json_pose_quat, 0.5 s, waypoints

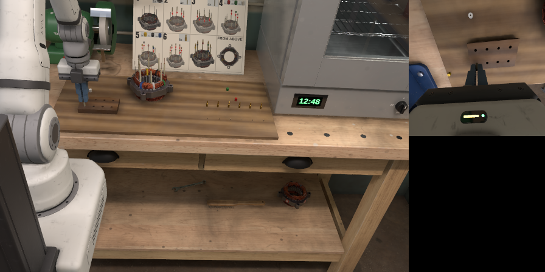R 478 1 62, 0 0 -100, 2 -100 0, 4. Base. Camera -548 -306 767, 77 -6 -63, -1 -100 7
{"arm": {"position": [0.478, 0.001, 0.062], "rotation": [0.001, 1.000, 0.009, -0.001], "gripper": 0.004}, "base": [0.000, 0.000, 0.000]}

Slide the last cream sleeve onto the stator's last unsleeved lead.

{"arm": {"position": [0.505, -0.036, 0.144], "rotation": [0.002, 1.000, 0.008, 0.001], "gripper": 0.000}}
